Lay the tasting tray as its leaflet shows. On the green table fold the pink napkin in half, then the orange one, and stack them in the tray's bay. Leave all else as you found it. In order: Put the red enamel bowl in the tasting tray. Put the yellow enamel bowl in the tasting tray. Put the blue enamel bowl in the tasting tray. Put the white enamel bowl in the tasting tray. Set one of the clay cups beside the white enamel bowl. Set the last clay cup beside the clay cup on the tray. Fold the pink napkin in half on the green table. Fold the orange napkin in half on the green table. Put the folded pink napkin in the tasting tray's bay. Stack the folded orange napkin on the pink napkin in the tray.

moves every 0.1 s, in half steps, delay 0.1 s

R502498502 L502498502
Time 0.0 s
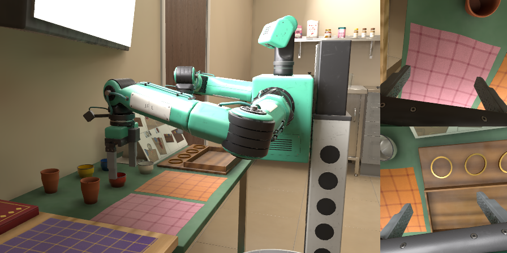C510 R494566617500600500527500596110e509525708 L455573496501600500526500597110e533535449

L514498507
L531500514
L555504523
L574506531500500502500
L572506530
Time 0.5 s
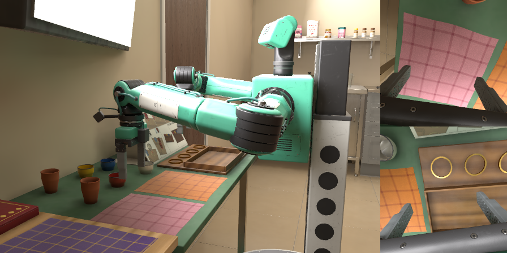C510 R494566617500600500527500596110e509525708 L463574500500600499526500597110e537532447

L557504523
L533502514
L514500507
hold
hold
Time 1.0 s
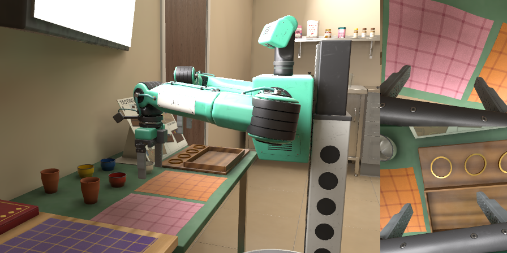C510 R494566617500600500527500596110e509525708 L473575504500600499526501597110e546526446

hold
hold
L504496502
L504494502
hold
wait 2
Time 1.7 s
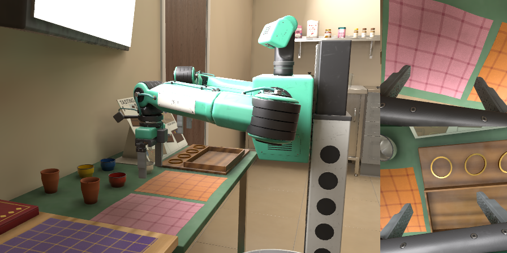C510 R494566617500600500527500596110e509525708 L473575504500600500526500597110e546526446

R502494500 L502494500
R502482500e498486498 L502482500e498486500
R504466500e500468500 L502466502e498468500
R504454502e500458500 L504452502e496464500
R502448502e500456498 L504446502e496464500
R500454502e500460498 L502452500e496464500
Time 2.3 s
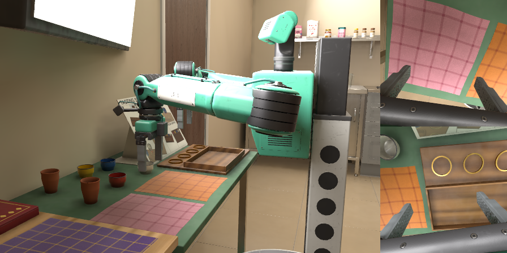C510 R495560617500600500527500596110e509519707 L473569504500600500526500597110e546521446

R502462502e498464498 L502462500e498466500
R502460502e500462500 L502458502e498462500
R504462500e500464498 L502460502e496462500
R504466500e498468498 L504466500e498468500
R502462500e498464498 L502460500e498464500
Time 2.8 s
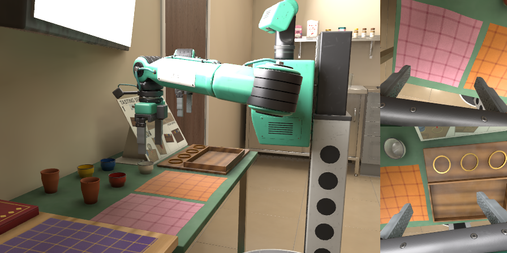C510 R494549617500600500527500596110e509508707 L473557504500600500526500597110e546511446

R502460502e500462500 L502460502e498460500
R502468502e500468500 L502468502e498464500
Re498482500 Le498478500
hold
hold
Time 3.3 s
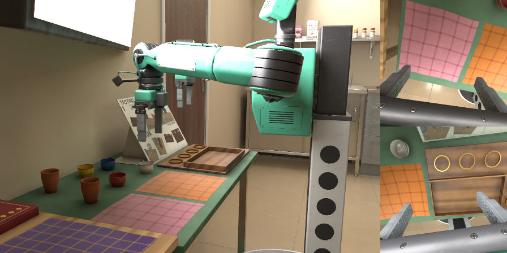C510 R494541617500600500527500596110e509500707 L473550504500600500526500597110e546501446

hold
hold
R501498520 L500500508500506500500
R499500542 L493506516500514500497
R496502570 L486514527500522500500
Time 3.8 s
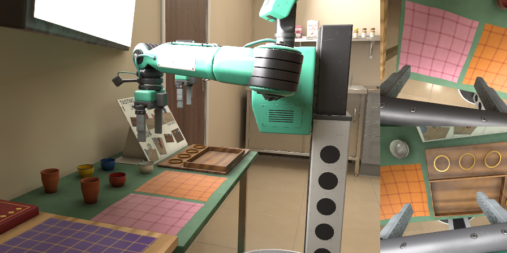C510 R494541618500600500527499596110e509500709 L473550504500600500527500596110e545502446

R491504588 L482518535500530500500
R490504600 L480522539500534500500
R492506606 L480522539500534500496
R492506606 L480522539500534502500
R490506606 L478522541500536502500
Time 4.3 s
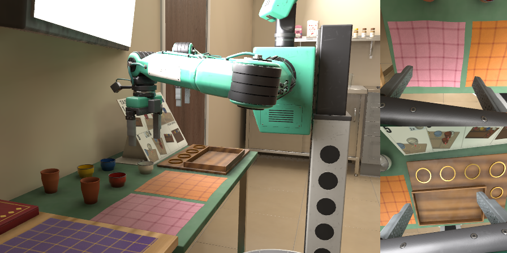C510 R492543641500600500527500596110e521504728 L468556513501600500552500586103e534509448

R490504606 L478524541500536500500
R490504608e570506564 L478524539500536500496
R490506606 L478524539500536500500
R492506606 L480524539500536502500
R492506606 L480524541500534502500
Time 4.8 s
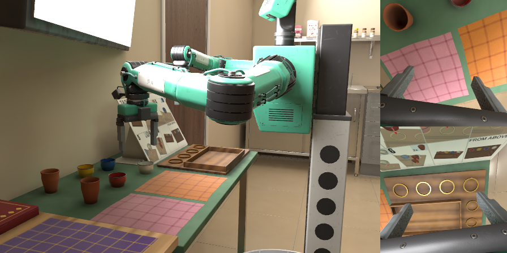C510 R489544669500600500526500596110e539506745 L461563523501600500577499564099e522518453

R492504606 L478522539500534502496
R490506608 L476522539500536500500
R490506606 L478524539500536500500
R490504600 L478524541500536502500
R492504592 L478524541500536502496
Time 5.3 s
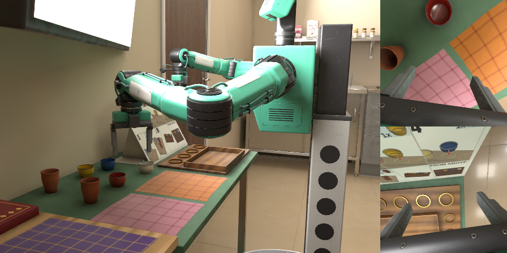C510 R486546697500600500526500596110e556509755 L455570533501600500594499535095e512527461

R496504570 L478522539500536500500
R497502546 L478524537500534500500
R499500522 L478524539500534502500
L478524539500536502496
R502498500 L478524539500536500500
